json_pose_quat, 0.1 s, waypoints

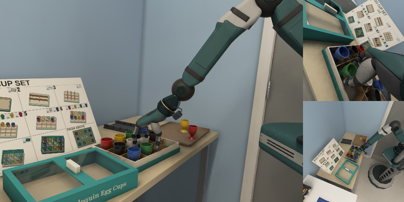R 282 521 62, 10 -3 -99, 28 96 0, 36, tips 15 12 124, 15 81 125, 7 43 69. Base. Camera -521 615 354, 98 -13 -16, -12 -99 6
{"arm": {"position": [0.282, 0.521, 0.062], "rotation": [0.051, 0.140, 0.989, -0.008], "gripper": 0.036, "thumb": [0.015, 0.012, 0.124], "index": [0.015, 0.081, 0.125], "middle": [0.007, 0.043, 0.069]}, "base": [0.000, 0.000, 0.000]}

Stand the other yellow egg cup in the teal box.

{"arm": {"position": [0.282, 0.521, 0.072], "rotation": [0.053, 0.144, 0.988, -0.007], "gripper": 0.035, "thumb": [0.015, 0.013, 0.124], "middle": [0.007, 0.043, 0.074]}}
